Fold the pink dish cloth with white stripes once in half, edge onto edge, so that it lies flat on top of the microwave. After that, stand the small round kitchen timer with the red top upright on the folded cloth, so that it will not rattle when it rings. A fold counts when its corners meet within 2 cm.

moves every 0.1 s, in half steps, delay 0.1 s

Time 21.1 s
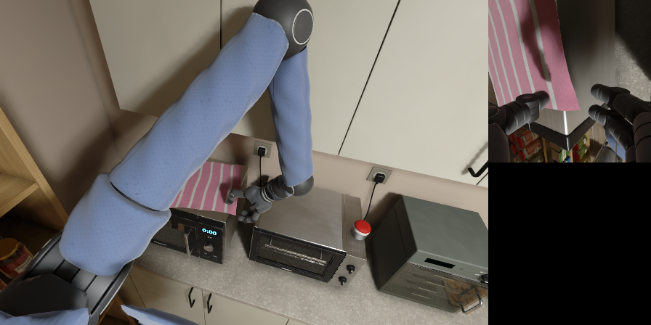C540 R505698416446580527572560465053t500462677i515537678m485537678e516523384

R476520504
R472516506500498500500
R474504505500496500500
R479494501500496500500
R483488500500496500500t500501499
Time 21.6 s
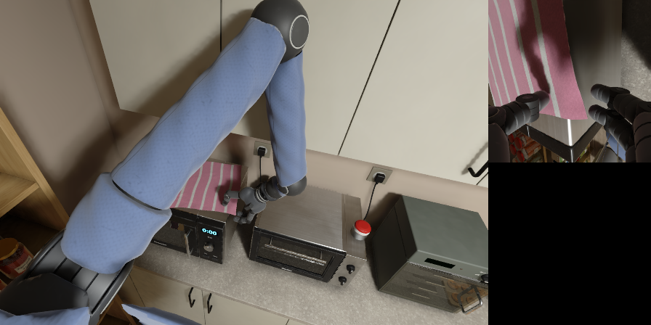C540 R500701418445580525572560466053t500462677i515537678m485537678e516526387

R489482500t500506499i500496500m500496500
R493476498t500505500
R496474499502502499500i500496500m500495500
R497474499502504499500t500505499i500496499m500496499
R496476499500510500500t500515496i500488498m500489498
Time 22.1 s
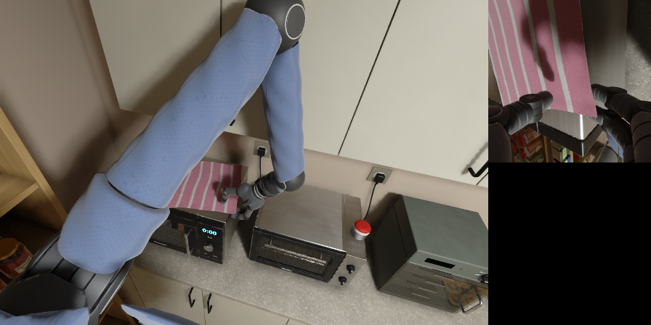C540 R498696418445580526573560467044t500467677i515533678m485533678e513521386

R494478500500516500500t500505500i500496500m500496500
R490480502500520500500i500497501m500497501e484492508
R486484503500522500500t500500501i500499501m500496500e470500528
R485494501500524500500t500504499i500497499m500496499e482504519
R490498502500524500500t500506499i500496499m500496499e499504504
